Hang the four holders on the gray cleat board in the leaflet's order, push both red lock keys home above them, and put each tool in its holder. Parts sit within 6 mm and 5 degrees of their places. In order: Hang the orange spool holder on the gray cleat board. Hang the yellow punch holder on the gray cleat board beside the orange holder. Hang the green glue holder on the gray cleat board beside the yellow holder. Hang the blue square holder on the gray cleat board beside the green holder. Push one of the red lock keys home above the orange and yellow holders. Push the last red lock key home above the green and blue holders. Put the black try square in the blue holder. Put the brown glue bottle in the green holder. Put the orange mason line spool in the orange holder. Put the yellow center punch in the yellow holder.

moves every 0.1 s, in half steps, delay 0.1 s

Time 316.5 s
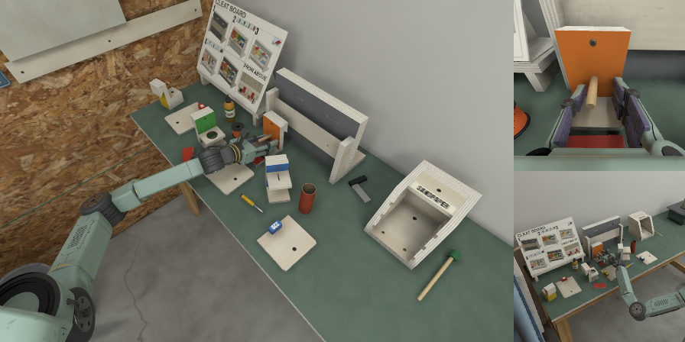C551 R503681431572531562565499424044e376679359

hold
R498498500495500505500
R496498500491500511500
R496496500486502516500
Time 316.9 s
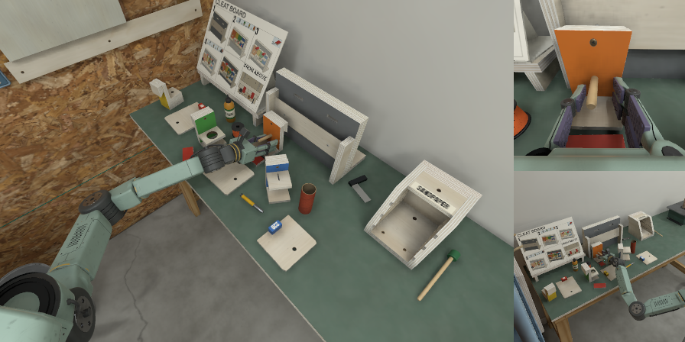C551 R502680431571533561565499424044e376678360

R494496501481502522500
R492496503477502527500
R492496503476502531500
R494496503476502529500
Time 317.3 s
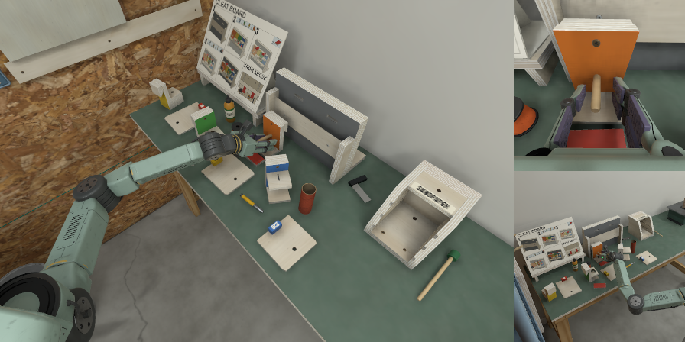C551 R501680431565553555565500424044e377664364

R496496503479502526500
R498498502483502520500
R498498502488502513500
hold
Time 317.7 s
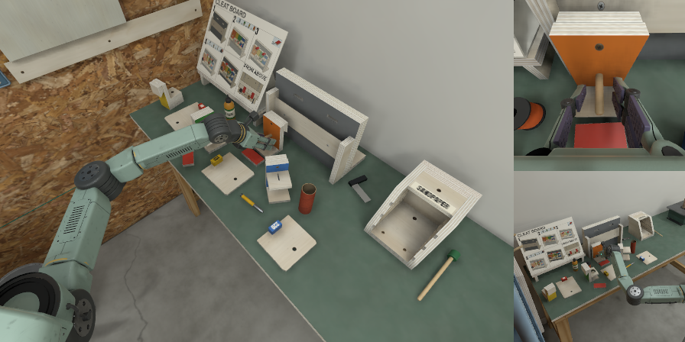C551 R500679432556569545563500422044e384652367

hold
hold
R500500500500500500460
R500500500500500500460
R500500500500500500460
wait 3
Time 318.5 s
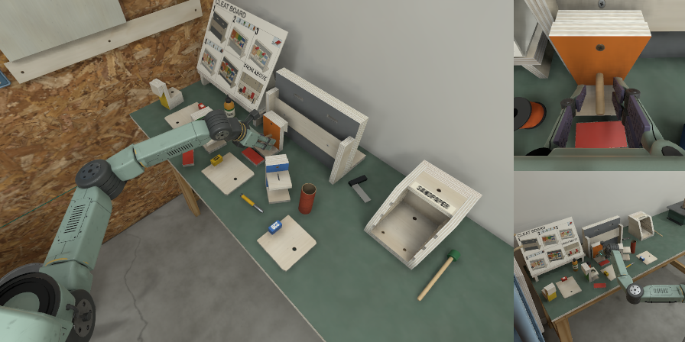C551 R500679432555571544563499422044e385651367

R500500500500500500460
R500500500500500500465
hold
hold
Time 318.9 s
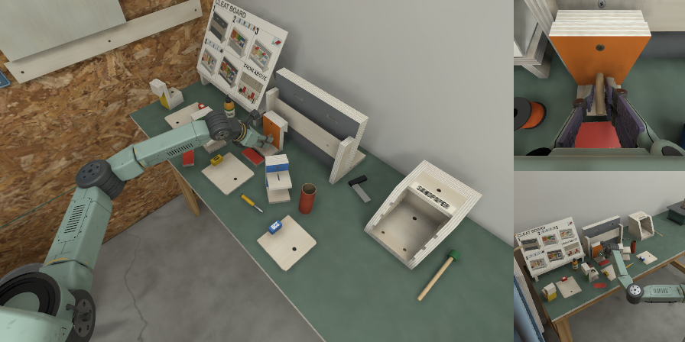C551 R500679432555571544563499422014e385651367

hold
hold
hold
hold
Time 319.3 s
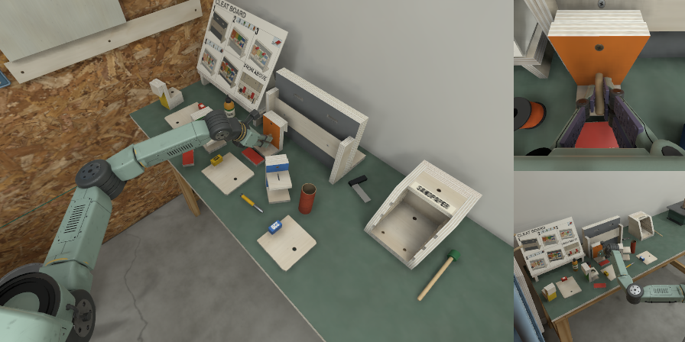C551 R500679432555571544563500422010e385651367

R498494500
R496482498
R495464495
R495448491
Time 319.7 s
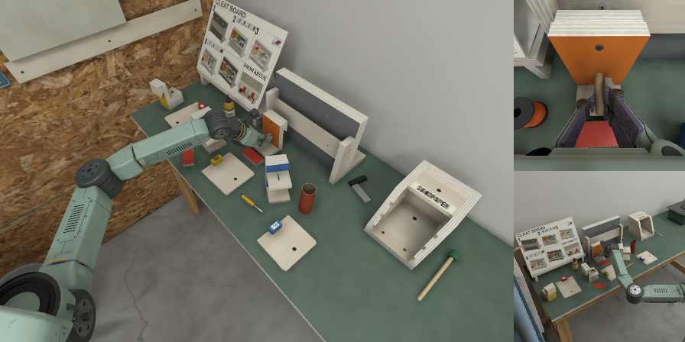C551 R499677432555571544563500422010e385650367

R495434491
R499426492
R501426492
R503428492
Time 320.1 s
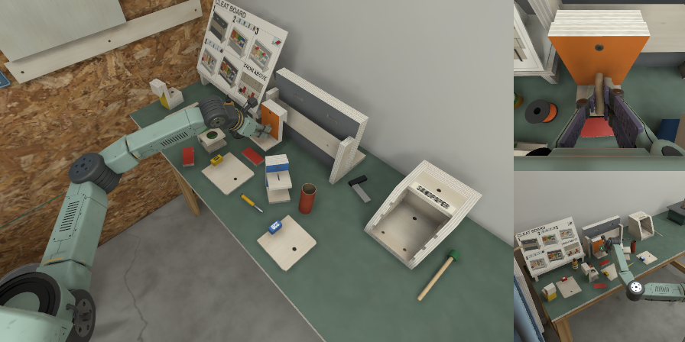C551 R499663430555571544563499422010e385644367

R501440494
R500458496
R500474498
R500488500
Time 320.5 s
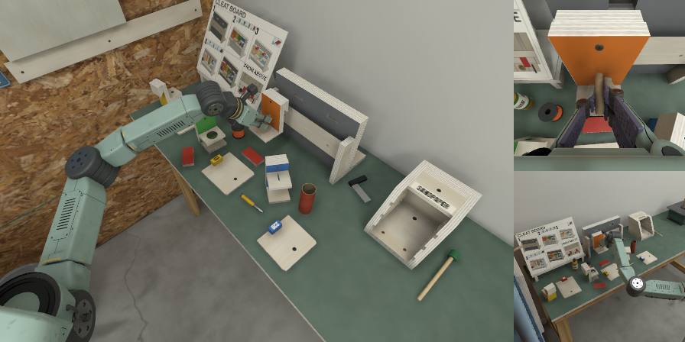C551 R499652429555571544563499422010e387637367

hold
hold
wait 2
R511500511
R521502523502498500500
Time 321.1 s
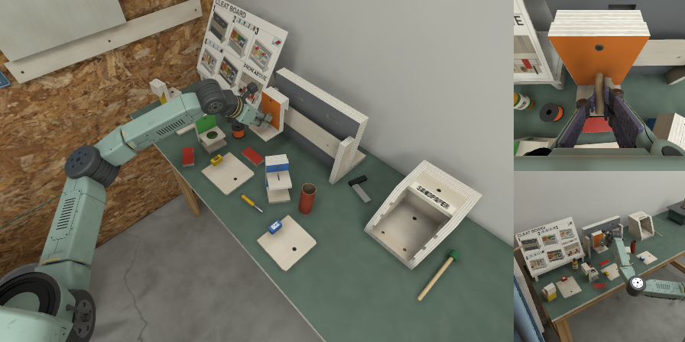C551 R499652429555571544563499422010e387636367

R530504532
R532506534
R526516531
R517526522
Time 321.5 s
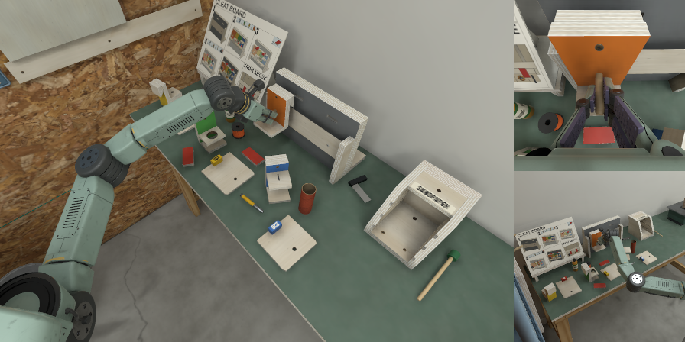C551 R505653435554571544563500423010e395636368

R508526515
R503522510
R501518508500500498500
R499516506
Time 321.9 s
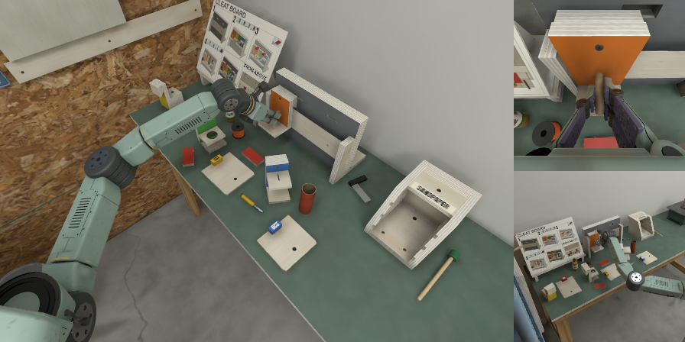C551 R507658439554571545564500423010e398638368

hold
hold
hold
R500500502500500500516
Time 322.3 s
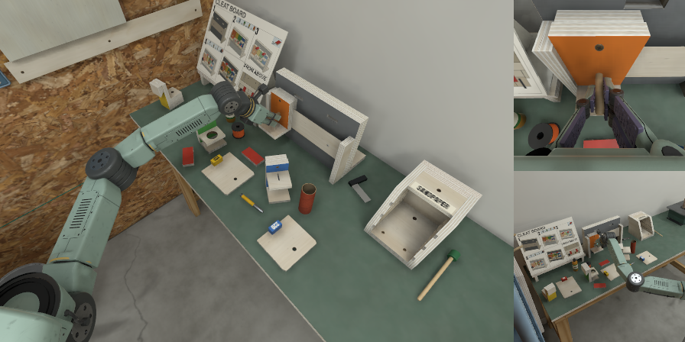C551 R507660439555571545563499423010e398640368

hold
hold
hold
R498500500
